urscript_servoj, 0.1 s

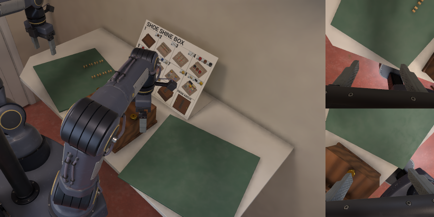R joints -36 5 -15 103 -18 80 71, 365 -170 1127, 0 0 -100, -73 -69 -1, 110. L joints -2 0 -22 94 -19 80 -2, 356 407 1119, 0 0 -100, 26 -96 0, 80. Torso joints 530. Base. Camera -108 -627 1825, 55 44 -71, 66 -75 5
servoj([-0.6288, 0.0870, -0.2688, 1.7929, -0.3066, 1.3939, 1.2469]) # right
rq_move(0) # right
servoj([-0.0407, 0.0027, -0.3759, 1.6380, -0.3353, 1.3931, -0.0275]) # left
rq_move(69) # left
set_torso([0.530])
set_base([0.000, 0.000, 0.0000])

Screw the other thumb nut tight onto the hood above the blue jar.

servoj([-0.5976, 0.0382, -0.2649, 1.8116, -0.3206, 1.4152, 0.9190]) # right
